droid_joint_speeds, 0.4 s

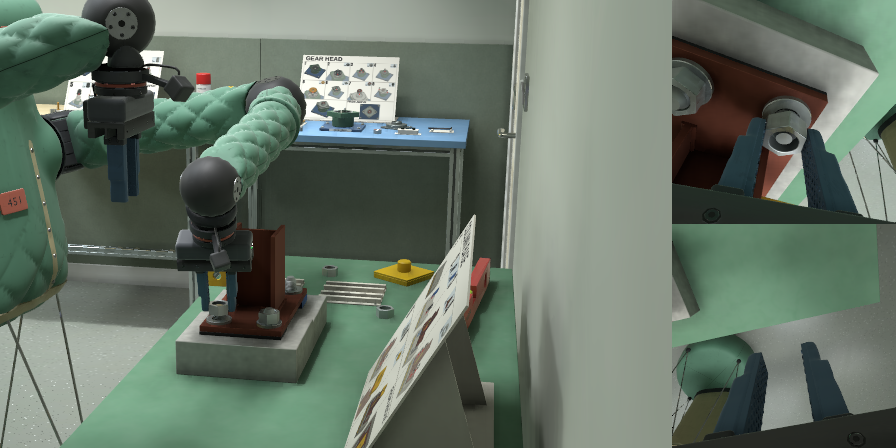R joints 125 71 -99 103 -73 111 26, 658 -520 335, 0 0 -100, 14 -99 0, 28. L joints 103 -3 -98 83 -73 100 11, 670 -261 104, -8 30 -95, -96 -28 -1, 30. Torso joints 552. Camera 1267 -1611 602, -28 93 -24, 96 29 2

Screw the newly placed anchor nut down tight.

[0.00, 0.00, 0.00, 0.00, 0.00, 0.00, 0.00, 0.75, 0.02, 0.00, 0.00, 0.10, -0.21, -0.01, -0.67, 0.76, 0.000]
